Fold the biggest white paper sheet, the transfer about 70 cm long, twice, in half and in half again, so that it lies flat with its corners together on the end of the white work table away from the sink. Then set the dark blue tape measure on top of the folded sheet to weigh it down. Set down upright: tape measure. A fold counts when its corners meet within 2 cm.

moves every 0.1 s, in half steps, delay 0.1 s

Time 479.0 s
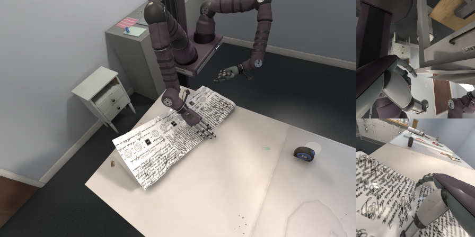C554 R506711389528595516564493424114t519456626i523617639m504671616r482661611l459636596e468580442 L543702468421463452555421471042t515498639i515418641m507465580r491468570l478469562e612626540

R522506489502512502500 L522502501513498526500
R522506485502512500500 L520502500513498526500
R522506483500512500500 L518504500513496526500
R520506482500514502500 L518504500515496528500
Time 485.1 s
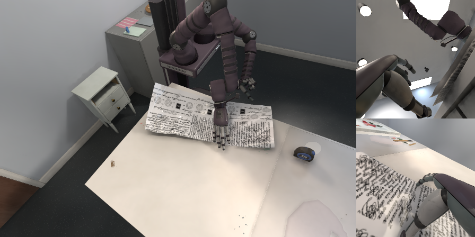C554 R544711374529595486475494403114t518457627i522618638m504671616r482661611l459636596e530585455 L590709433533494406512599498065t515513639i515403641m507465580r491468570l478469562e608688553

L514500433
L516498435
L516500437
L516498439
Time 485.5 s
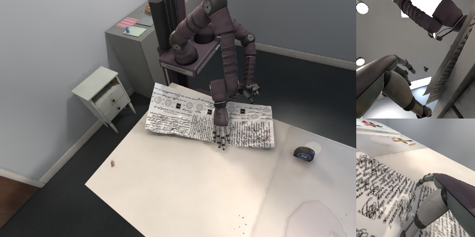C554 R544711374529595486475494403114t518457627i522618638m504671616r482661611l459636596e531585455 L593709421533494406512599498065t515513639i515403641m507465580r491468570l478469562e604689544

L513500441
L513498447
L512496451
L511496457
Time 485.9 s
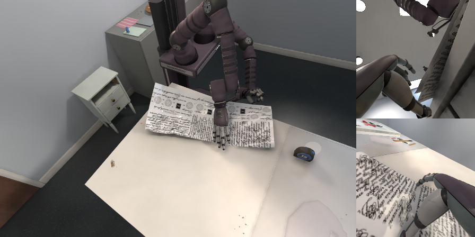C554 R544711374529595486475494403114t518456627i522618638m504671616r482661611l459636596e531585455 L596709410533494406512599498065t515513639i515403641m507465580r491468570l478469562e598689536

L511496463
L507498477
hold
hold
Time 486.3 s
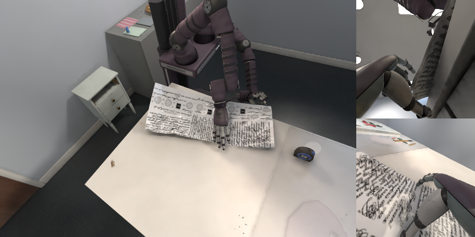C554 R544711374529595486475494403114t518456627i522618638m504671616r482661611l459636596e531585455 L598709403533494406512599498065t515513639i515403641m507465580r491468570l478469562e593689530

L500498502500500502500
hold
hold
Lt500494500i500504500
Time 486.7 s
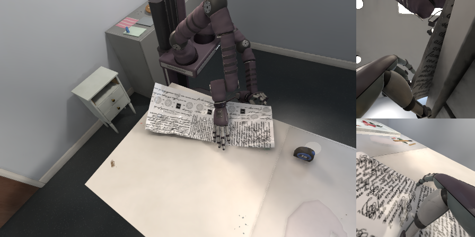C554 R544711374529595486475494403114t518456627i522618638m504671616r482661611l459636596e531585455 L598709402533494406512599498065t515513639i515403641m507465580r491468570l478469562e592689529

hold
Lt500495500i500504500
Lt500495500i500504500
Lt500495500i500504500
Lt500495500i500504500
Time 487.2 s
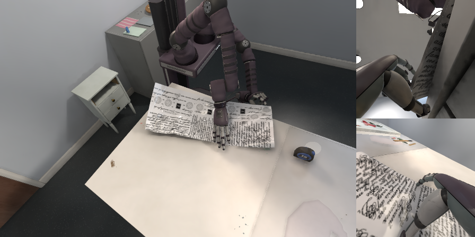C554 R544711374529595486475494403114t518456627i522618638m504671616r482661611l459636596e531585455 L598709402533494406511599498054t515505640i515408641m507465580r491468570l478469562e592689529

Lt500495500i500505500
Lt500495500
Lt500496500i500505500
Lt500497500i500505500
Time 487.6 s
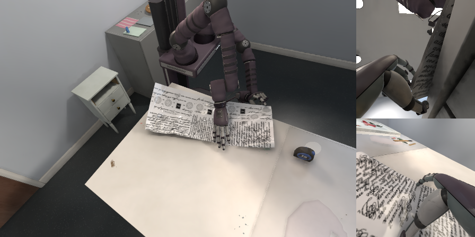C554 R544711374529595486475494403114t518456627i522618638m504671616r482661611l459636596e531585455 L598709402533494406511599498045t515499640i515414641m507465580r491468570l478469562e592689529

Lt500498500i500505500
Lt500498500i500505500
Lt500498500i500505500
Lt500503500i500505500
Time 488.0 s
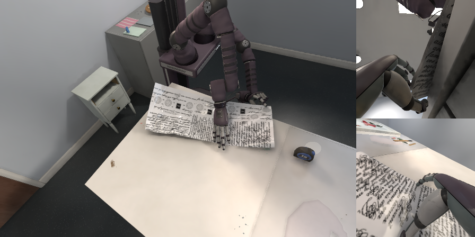C554 R544711374529595486475494403114t518456627i522618638m504671616r482661611l459636596e531585455 L598709402533494406511599498040t515497640i515419641m507465580r491468570l478469562e592689529

Li500505500
Li500506500
Li500506500
Li500506500
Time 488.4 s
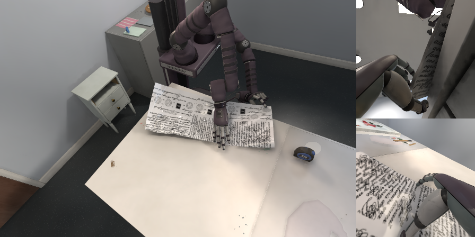C554 R544711374529595486475494403114t518456627i522618638m504671616r482661611l459636596e531585455 L598709402533494406511599498039t515499640i515426641m507465580r491468570l478469562e592689529

Li500506500
Li500506500
Li500506500
Li500506500
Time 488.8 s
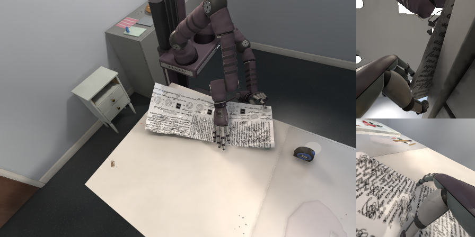C554 R544711374529595486475494403114t518456627i522618638m504671616r482661611l459636596e531585455 L598709402533494406511599498035t515499640i515435641m507465580r491468570l478469562e592689529

Li500506500
Li500506500
Li500506500
Li500506500
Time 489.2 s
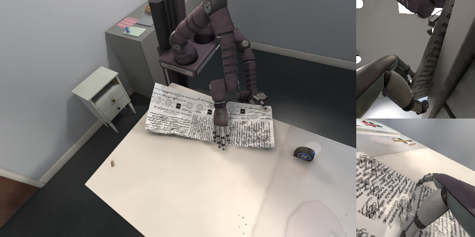C554 R544711374529595486475494403114t518456627i522618638m504671616r482661611l459636596e531585455 L598709402533494406511599498032t515499640i515441641m507465580r491468570l478469562e592689529

Li500506499
Li500506499
Li500506500
hold
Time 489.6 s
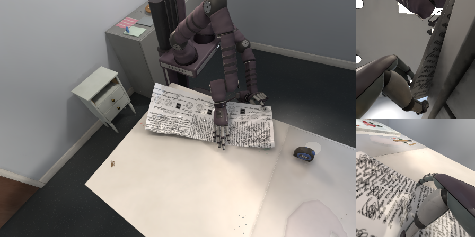C554 R544711374529595486475494403114t518456627i522618638m504671616r482661611l459636596e531585455 L598709402533494406511599498028t516499640i515450640m507465580r491468570l478469562e592689529

Li500505500
Li500506500
Lt500499500i500502499
Lt500493500i501505497m500500499r500500499l500500499
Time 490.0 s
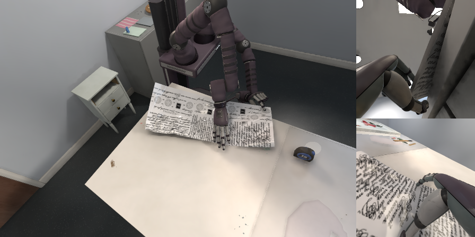C554 R544711374529595486475494403114t518456627i522618638m504671616r482661611l459636596e531585455 L598709402533494406511599498024t515500640i515456641m507465580r491468570l478469562e592689529

Lt499495500i500502500m499500500r500500501l500500501
Lt500495500r500500501
Lt500495500m500500501r500500501l500500501
Lt500495500
